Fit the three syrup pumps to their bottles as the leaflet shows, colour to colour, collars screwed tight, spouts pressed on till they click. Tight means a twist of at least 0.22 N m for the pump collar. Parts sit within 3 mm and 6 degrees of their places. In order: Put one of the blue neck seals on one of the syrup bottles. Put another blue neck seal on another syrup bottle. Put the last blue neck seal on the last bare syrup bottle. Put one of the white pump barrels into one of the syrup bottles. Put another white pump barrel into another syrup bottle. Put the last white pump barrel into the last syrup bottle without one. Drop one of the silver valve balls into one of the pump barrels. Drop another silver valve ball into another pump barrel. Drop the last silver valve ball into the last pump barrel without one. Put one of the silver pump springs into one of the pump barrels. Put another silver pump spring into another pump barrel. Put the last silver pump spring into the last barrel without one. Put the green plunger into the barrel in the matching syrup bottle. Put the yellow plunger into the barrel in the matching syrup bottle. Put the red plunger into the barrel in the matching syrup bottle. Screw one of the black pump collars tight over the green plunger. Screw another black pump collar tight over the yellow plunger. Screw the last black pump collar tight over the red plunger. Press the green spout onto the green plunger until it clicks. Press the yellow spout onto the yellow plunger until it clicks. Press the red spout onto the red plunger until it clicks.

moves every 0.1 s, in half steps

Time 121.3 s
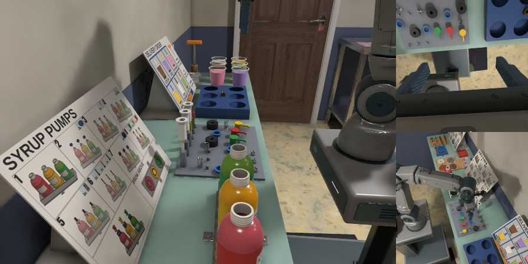C527 R536529483500600500509500600110e610471442

R501502503500500500460
R497510497500500500460
R492522483498500499460
R488538464498500499471
R483556446
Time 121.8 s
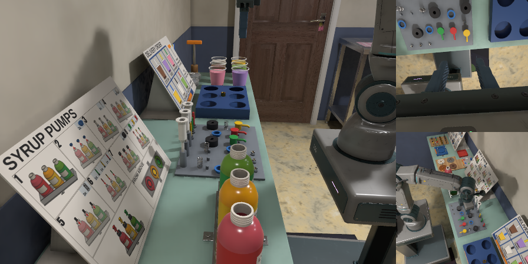C527 R535533479500600500509500600046e610471441

R479570431
R476578423
R476582418
R474582418
R474582418
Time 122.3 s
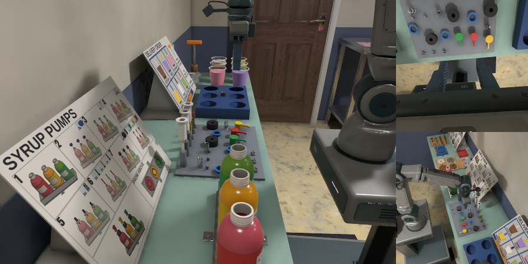C527 R528554457500600500509500600046e609471439

R474582418
R476584418
R476582418
R476582418
R476582418
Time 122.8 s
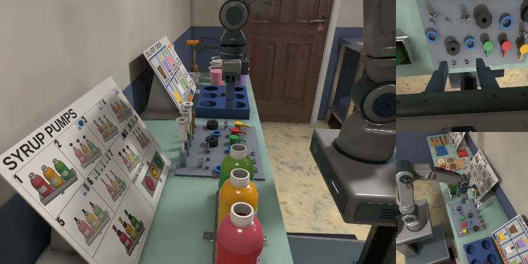C527 R522574436500600500509500600046e600472438

R476584418
R476584418
R478582428
R482582443
R489574466
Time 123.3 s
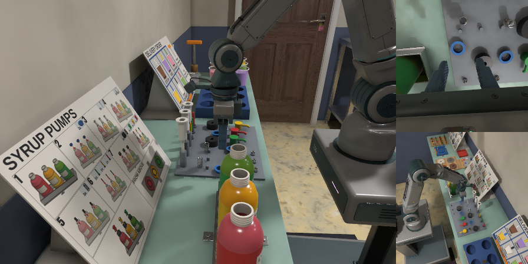C527 R516595418500600500509500600046e583478436

R495558487
R500536500
hold
hold
hold
hold
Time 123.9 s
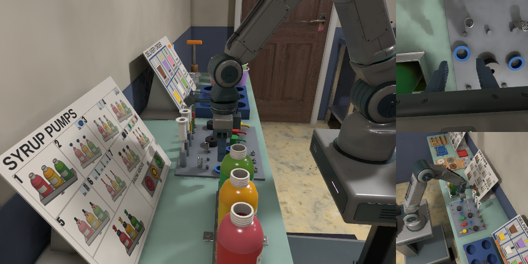C527 R516601417500600500509500600046e577481435

hold
hold
R499504506
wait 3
R499512502
R499524502
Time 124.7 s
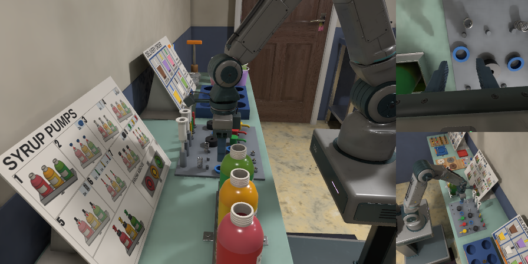C527 R516601417500600500509500600046e577481435

R499536502
R499540502
R497536501
R499530502500502500497
R501522503
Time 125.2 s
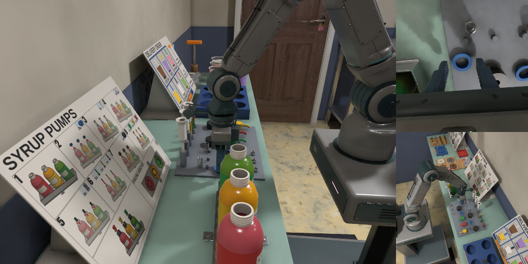C527 R516610417500600500509500600046e571484435

R501518503500500500497
R498512504
hold
hold
R501500503500500500497
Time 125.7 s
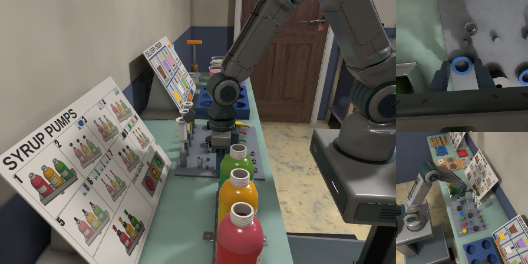C527 R516613417500600500509500600040e569485435

hold
R501502503498500499497
hold
R500502504500500500497
hold
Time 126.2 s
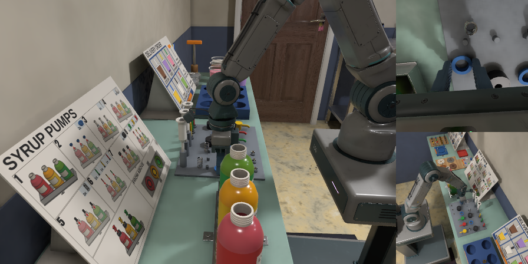C527 R516612417500600500510500600034e569485435

hold
hold
R501484503
R499464502
R500434500
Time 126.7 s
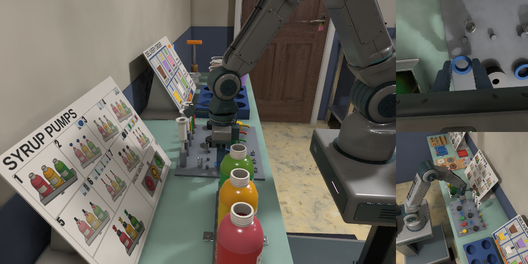C527 R516609417500600500510500600033e572484435

R503414495
R504398482
R506394468
R508400449498500499500
R513408433
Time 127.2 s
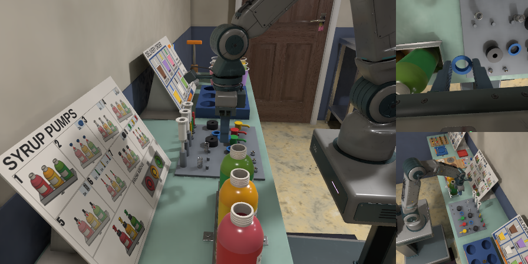C527 R517582408500600500510500600033e588476433

R515420419
R516428413
R516438413
R515448421
R513464440
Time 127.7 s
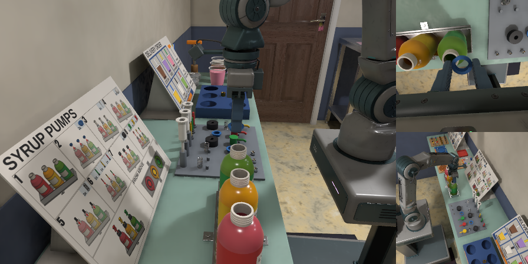C527 R521566388500600500510500600033e595474429

R508482460
R505506480
R501522494
R500522500
hold
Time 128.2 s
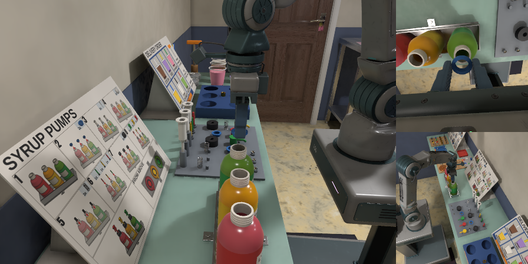C527 R522566382500600500510500600033e594474427

hold
hold
R499512506
R501524507
R502532505
R501532503
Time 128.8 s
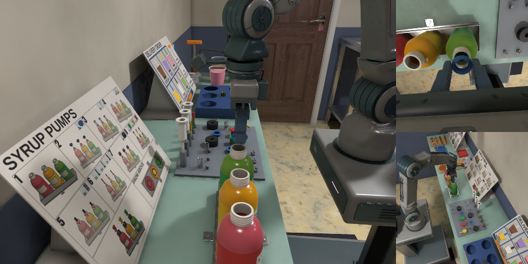C527 R522570382500600500510500600033e593475427

R501526503
R500520504
R500514504
R500512504500500500511
hold
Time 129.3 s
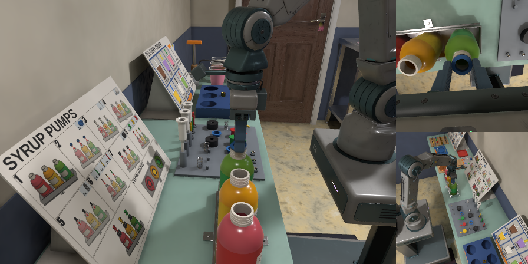C527 R522574382500600500510500600038e591475426

hold
hold
hold
hold
R499486502
R500468504500502500500
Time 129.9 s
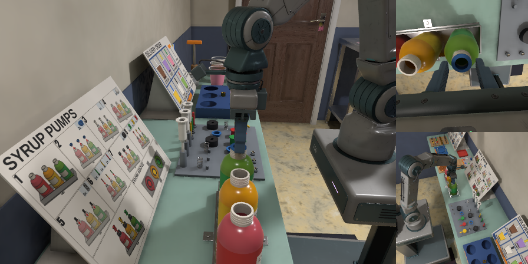C527 R522573382500600500510500600044e591475426

R500452513500508500500
R501450527500514500505
R502468547500518500500
R504496563498520499500
R506526582498522499497
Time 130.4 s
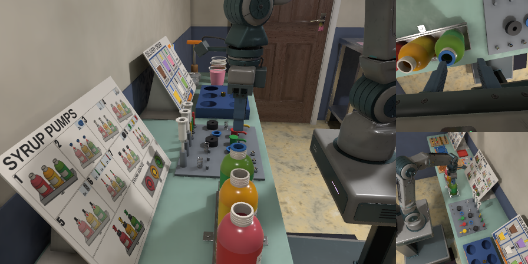C527 R523566392500600499524501597049e598473429

R505546595500526500500
R506554602501530498500
R508556603501530498500
R507558604500530500500
R507558604500530500500
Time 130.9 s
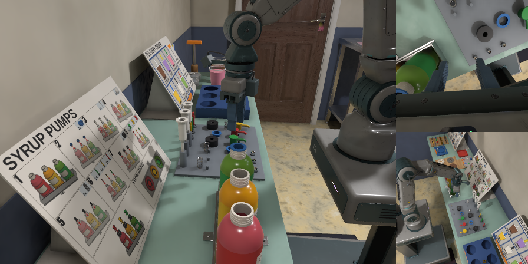C527 R525579417500600499548501588046e598473433

R507558604500530500500
R508558603500530500500
R507562598500530500500
R504570590500530500500
R504578568503528499500
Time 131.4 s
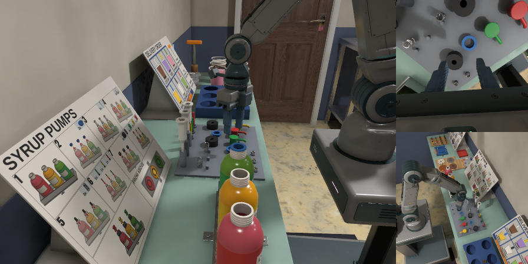C527 R526595441500600499569501572046e590475439

R504580544503524499500
R502568521500516500500
R500550509500510500500
R500526504500506500500
hold
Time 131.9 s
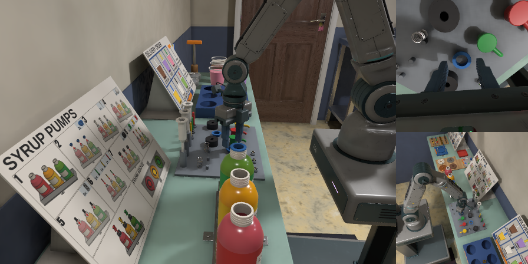C527 R527608444500600500577500564046e579480441

hold
R501510503
R500518500
R500522500
R499520502500500500497
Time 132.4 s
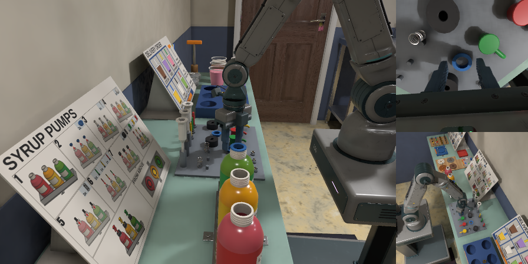C527 R527610444500600500577500564046e577481441

R501516503
R501514503500500500497e492504488
hold
hold
R498502504
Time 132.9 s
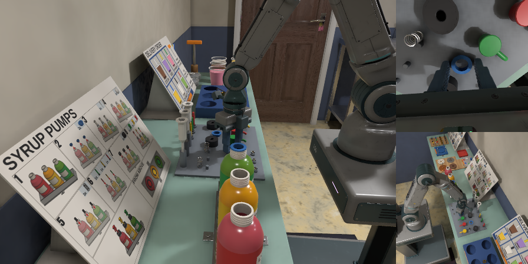C527 R527612444500600500577500564040e576482443

R498502504500498500497
hold
R501502503500500500497
hold
R501502503500500500497
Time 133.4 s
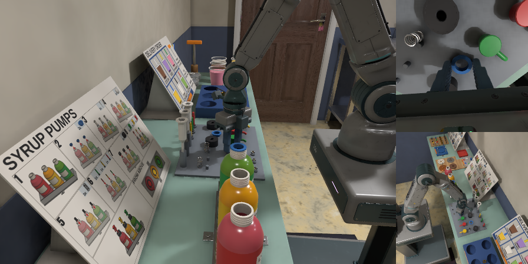C527 R527612444500600500577500564033e576482443

hold
R499504502500500500497
hold
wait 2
R500484504
R499464502
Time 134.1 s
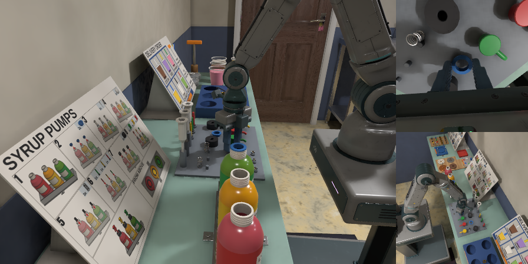C527 R527611444500600500577500564033e577481442

R499436497
R499416488
R497402472498500499500
R497400454
R495410434
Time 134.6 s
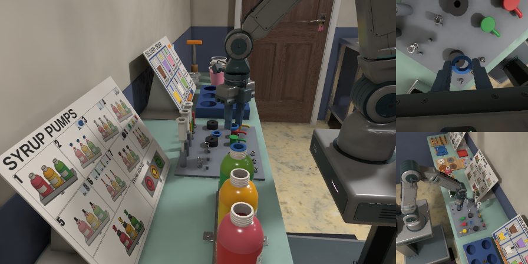C527 R526587437500600500577500564033e593474438

R494422418
R494438404
R491450396
R491458392
R491460392
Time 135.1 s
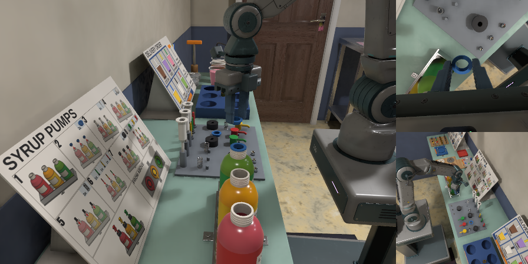C527 R524574413500600500577500564033e600472433

R492460393
R491460390
R491460390
R491462392
R492462393
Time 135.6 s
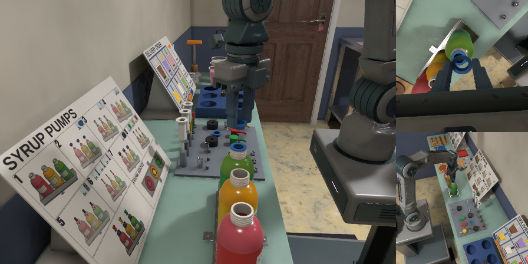C527 R522562382500600500577500564033e596474427

R492464395
R493472402
R493486415
R495516438
R497542459
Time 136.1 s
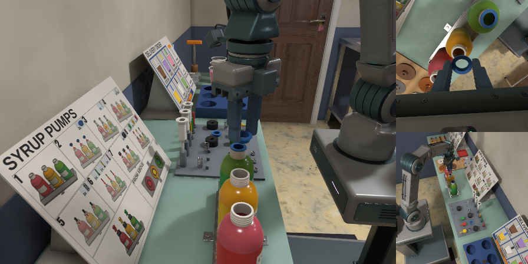C527 R520559360500600500577500564033e588477419

R498552481
R500544496
R500526504
hold
hold
hold
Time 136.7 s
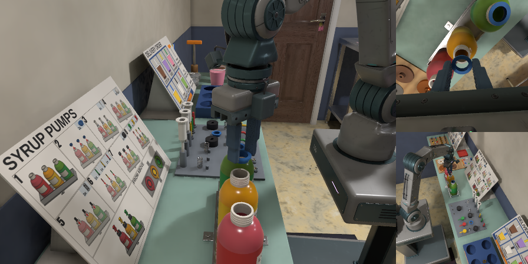C527 R520566358500600500577500564033e585479417

R500512504
R501524503
R499534502
R499534502
R500528504
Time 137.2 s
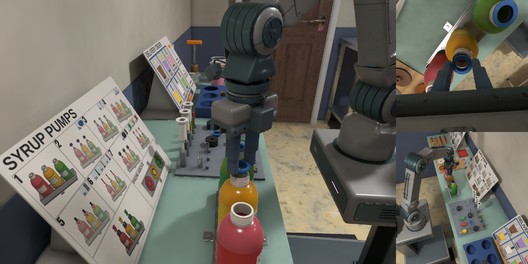C527 R520572358500600500577500564033e583480416

R500520504
R500514504
R498510504500500500514
R499506502500500500511
R501504503
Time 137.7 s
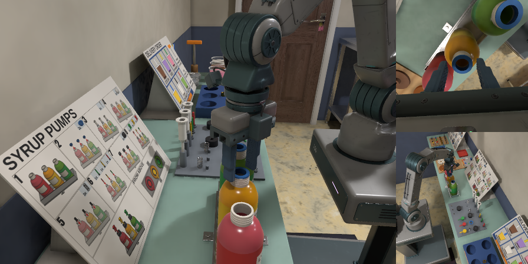C527 R520575358500600500577500564044e582481415

hold
hold
hold
R500484504
R499466506498498499500
R500448515498496499500
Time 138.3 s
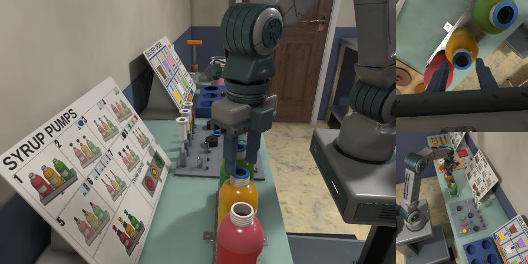C527 R520572358500600500577500564044e583480416

R500446529500494500505
R499460550500492500500
R498482572500490500497
R496508595500490500500
R495526606500488500500
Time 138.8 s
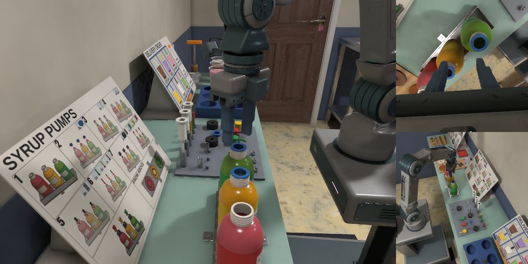C527 R519565375500600500571501570046e590476423

R496534613500488500500
R496536613500488500500
R496536613501488498500
R496534613501486498500
R495534615500486500500
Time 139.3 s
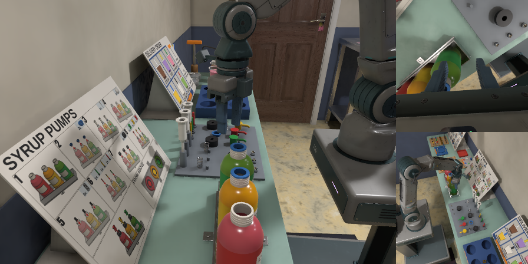C527 R518573403500600500563500578046e593474430

R495534615500488500500
R496536613500488500500
R497536611502488501500
R497536611502488501500
R496534613500488500500
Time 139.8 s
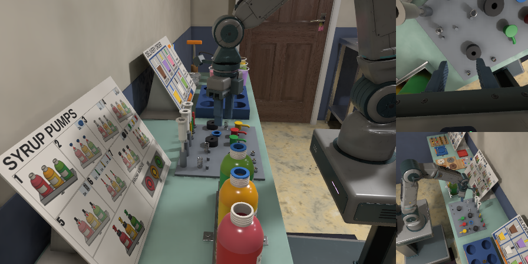C527 R518582431500600500554500584046e592475436

R496536613500486500500
R496536613500486500500
R496536613501488498500
R494536612501488498500
R497542607502488501500
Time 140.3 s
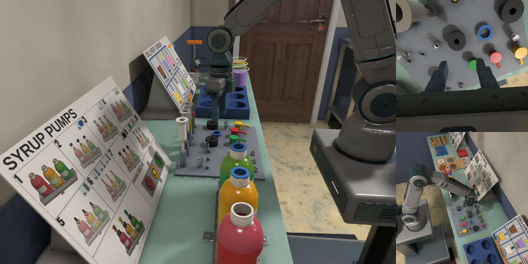C527 R517590459500600499544500590046e584478446

R497550596502488501500e471518533
R498564572502490501500
R498572547500490500500
R499564522500492500500
R500546509
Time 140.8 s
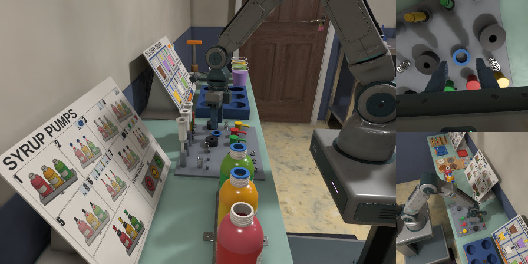C527 R516606472500600500536500593046e575485456

R501526503500498500500
hold
hold
hold
R499510502
R500518500
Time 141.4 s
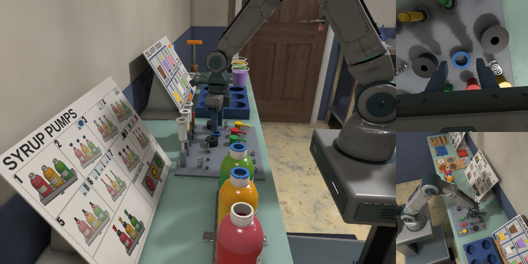C527 R516608472500600500535500593046e573486457

R500522500
R497518501500500500497
R499516502
R499514502
R501510503500500500497
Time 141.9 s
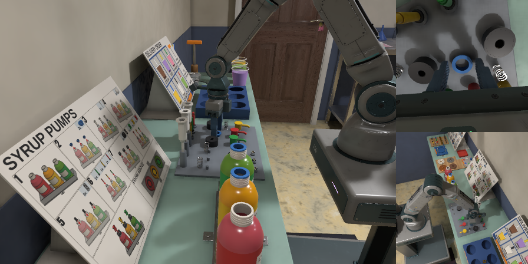C527 R516612471500600500535500593043e571488458

hold
hold
R499502502500500500497
hold
R499502502500500500497
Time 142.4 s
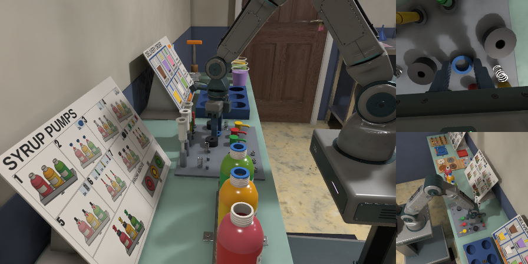C527 R516612471500600500535500594037e570488458

hold
R501502503500500500497
hold
R501502503500500500497
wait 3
R499486502
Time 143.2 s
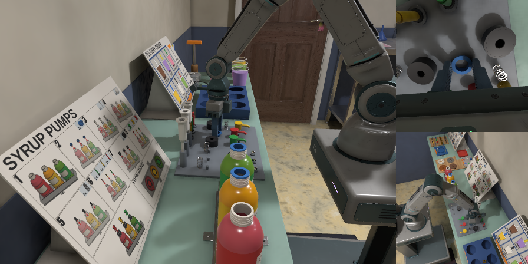C527 R516612471500600500536500593033e571488458

R499466502
R499436497
R500416487
R499404469
R501406450
